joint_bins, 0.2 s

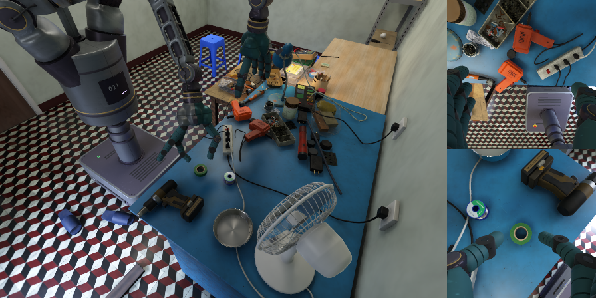R joints -56 88 -55 95 27 19 151, 764 -69 97, 35 -40 -85, -75 -67 0, 71, tips 0 -51 232, 37 164 207, 0 48 235, -37 164 207. L joints 4 46 -7 78 -18 55 92, 793 332 281, 0 0 -100, 0 -100 0, 202, tips 0 120 232, 37 -117 234, 0 -117 234, -37 -117 234. Torso joints 179. Camera 1186 -545 829, -35 57 -74, 84 54 2

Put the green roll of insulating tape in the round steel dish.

129 134 127 123 131 132 133 90 128 128 128 128 128 128 128 128 128 128 128 128 128 128 128 128 128 128 128 255 128 128 128 128 128 128 128 128 128 128 128 128 128
